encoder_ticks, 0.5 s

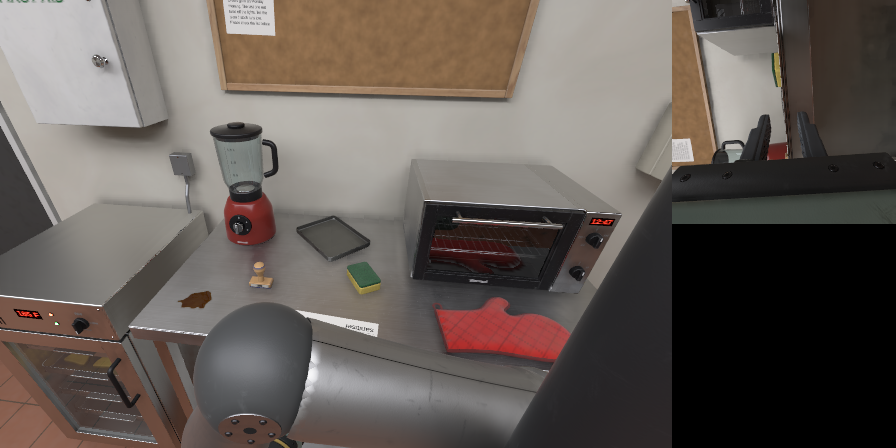R joints -100 60 -2 115 -67 90 85, 200 357 1, 97 -25 0, 0 0 -100, 30. Torso joints 552. Base. Camera -162 269 579, 86 10 -51, 12 -99 1
913,2736,2023,3357,1285,3073,3017,30,552,0,0,2048

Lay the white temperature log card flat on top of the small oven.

936,2735,2002,3374,1254,3048,3026,22,552,0,0,2048
